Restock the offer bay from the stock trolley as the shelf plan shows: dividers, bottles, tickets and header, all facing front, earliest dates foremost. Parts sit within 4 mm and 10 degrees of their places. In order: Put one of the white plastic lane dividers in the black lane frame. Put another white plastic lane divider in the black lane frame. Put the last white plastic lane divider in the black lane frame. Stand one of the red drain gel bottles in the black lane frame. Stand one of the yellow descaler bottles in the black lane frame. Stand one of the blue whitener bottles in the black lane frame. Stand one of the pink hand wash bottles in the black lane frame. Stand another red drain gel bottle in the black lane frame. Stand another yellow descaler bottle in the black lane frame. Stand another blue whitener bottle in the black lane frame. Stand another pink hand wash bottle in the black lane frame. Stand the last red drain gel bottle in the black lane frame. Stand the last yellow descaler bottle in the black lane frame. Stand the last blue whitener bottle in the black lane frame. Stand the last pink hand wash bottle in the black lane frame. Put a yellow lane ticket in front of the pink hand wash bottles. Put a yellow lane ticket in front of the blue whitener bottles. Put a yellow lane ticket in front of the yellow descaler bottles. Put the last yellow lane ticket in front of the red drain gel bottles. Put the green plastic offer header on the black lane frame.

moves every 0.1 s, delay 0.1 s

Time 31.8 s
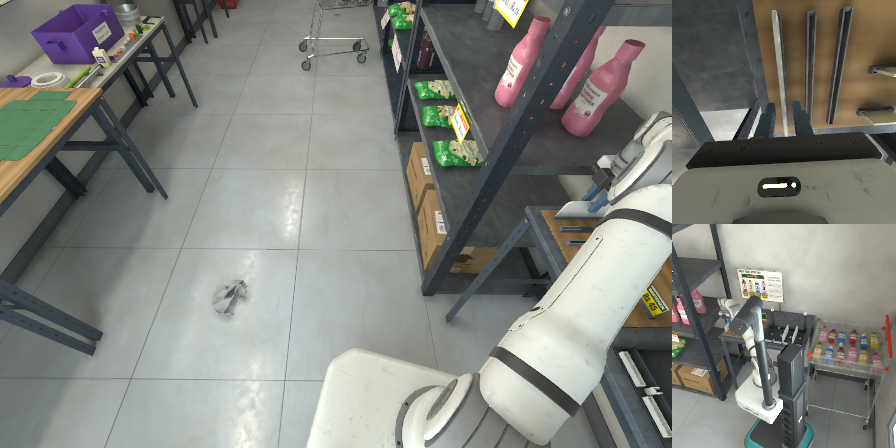C552 R670654386504600495498495400024e609571319

R500505500
hold
hold
R500500499500500500476
hold
R500500500
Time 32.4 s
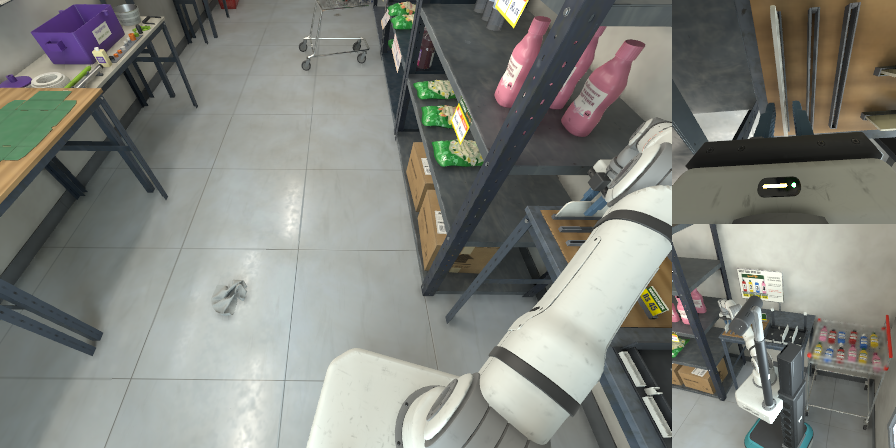C552 R671656386504600495498495400020e609571320

hold
hold
hold
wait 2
R500493500
R500485499
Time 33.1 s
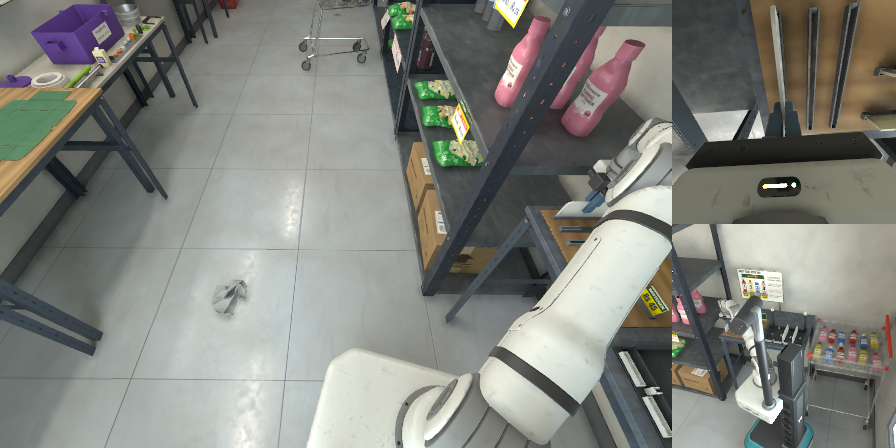C552 R670655386504600495498495400003e609571320

R500471498
R500460493
R500457478
R499462461
R499476446
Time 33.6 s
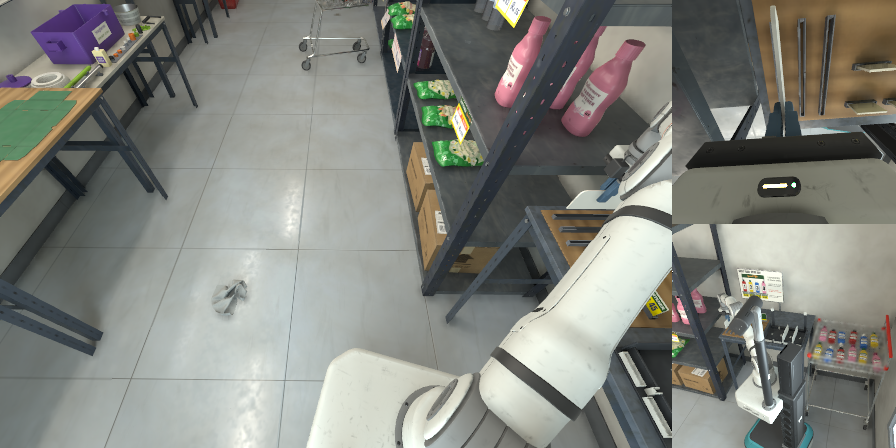C552 R670639380504600495498495400003e606557312

R499490439
R499498436
R499499436
R498500437
R499501437
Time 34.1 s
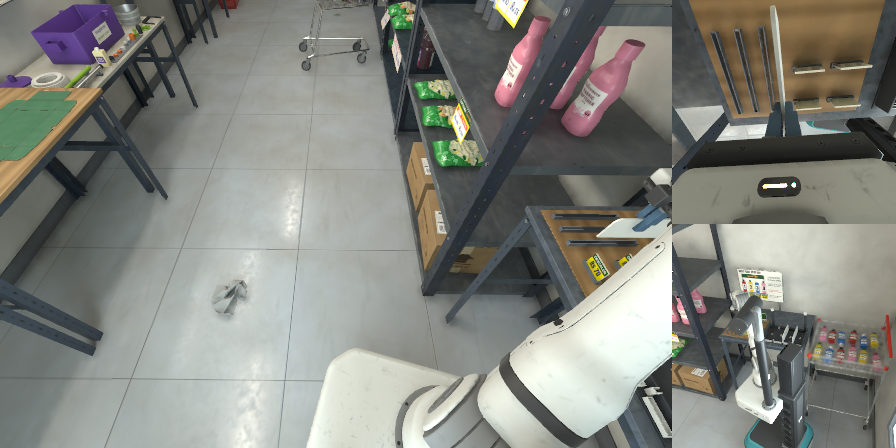C552 R670635345504600496498496400003e601539294

R499500437
R499499436
R499499436
R499499436
R499500436
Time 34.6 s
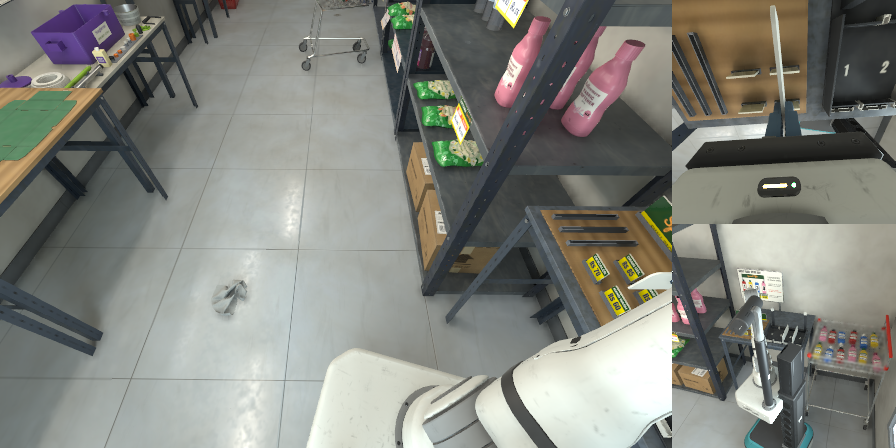C552 R669635315504600496498496400003e597530277

R499500436
R499502438
R500505442
R500514454
R500521467
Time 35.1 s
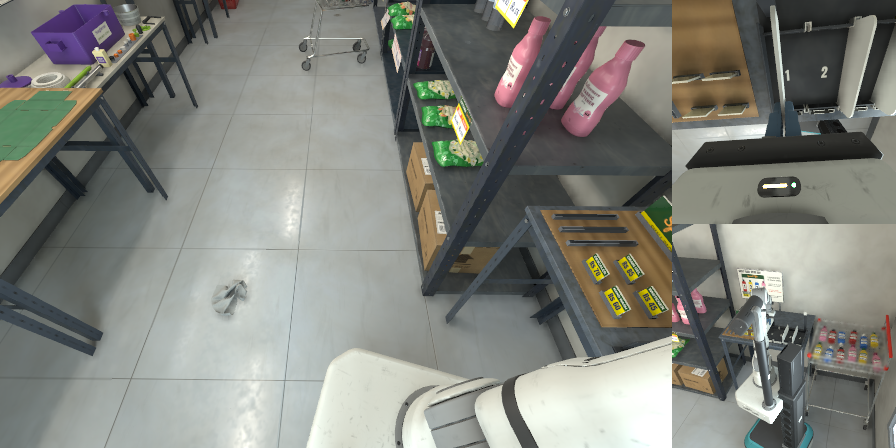C552 R668637284504600496498496400003e595526264

R500525482
R500524492
R500518498
R500511500
R500505500
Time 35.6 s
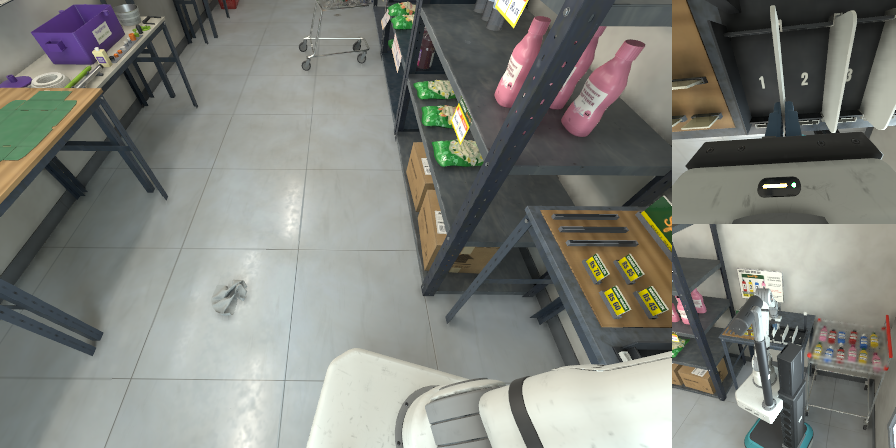C552 R668648277504600495498495400003e600529263

hold
hold
hold
R500500500500500498500
R499500500500500496500
R498501500500500495500
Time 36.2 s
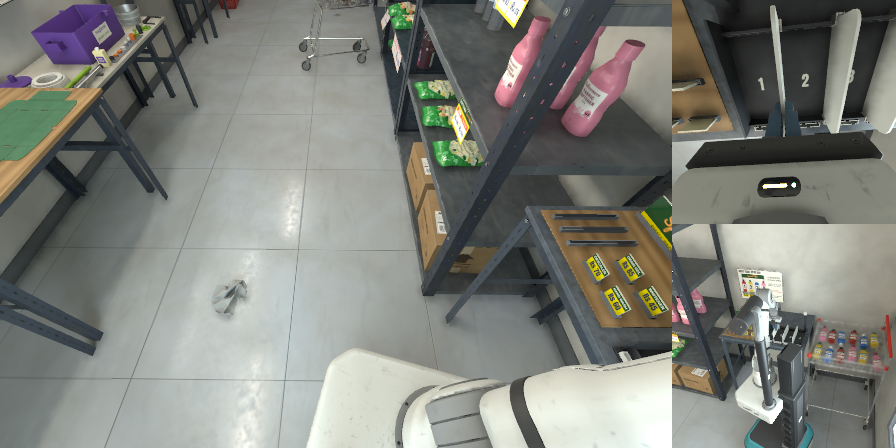C552 R668649277506600495498495400003e600529263

R498503500
R499505500
R497505500
R496505500
R498504500
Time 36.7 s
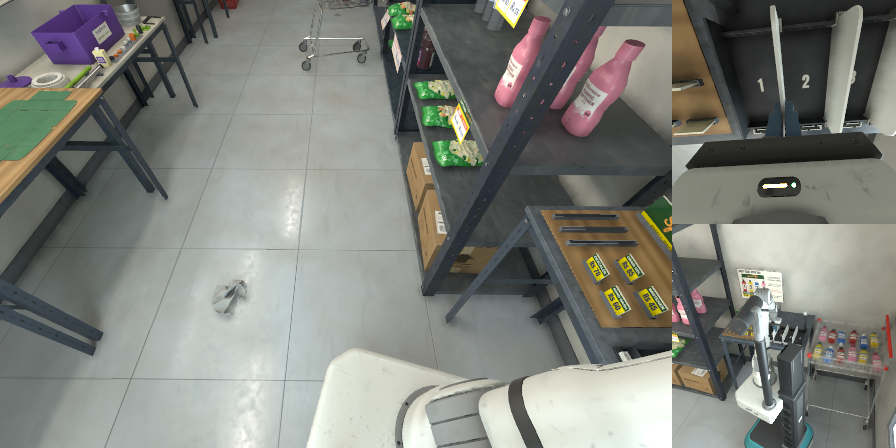C552 R667651277509599495498495400003e599529263

R500505500500500501500
R501506500500500503500
R501506500500500503500
R501505500500500503500
R501505500500500503500
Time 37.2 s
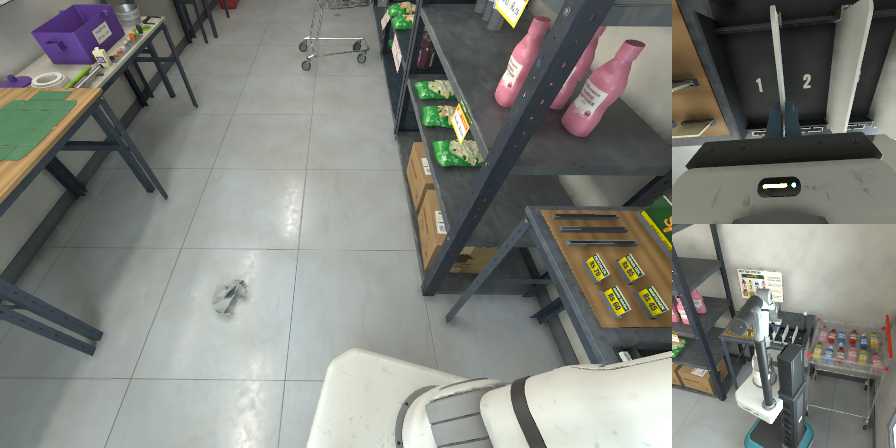C552 R667654277506600495498495400003e603531264

R501505500
R501505500
R500503500
hold
hold
